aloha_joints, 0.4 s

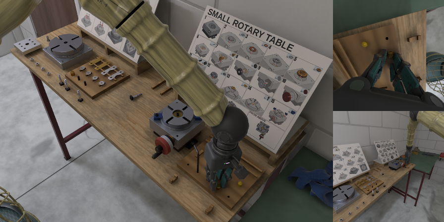R joints 122 19 -45 87 -139 47 53, 629 -752 898, 0 1 -100, -82 57 0, 20. Torso joints 655. Base. Camera 181 -946 1650, 53 45 -71, 65 -76 0
[2.137, 0.323, -0.791, 1.524, -2.417, 0.815, 0.918, 0.18, 0.655, 0.000, 0.000, 0.000]

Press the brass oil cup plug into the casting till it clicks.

[2.135, 0.324, -0.789, 1.525, -2.414, 0.810, 0.916, 0.18, 0.655, 0.000, 0.000, 0.000]
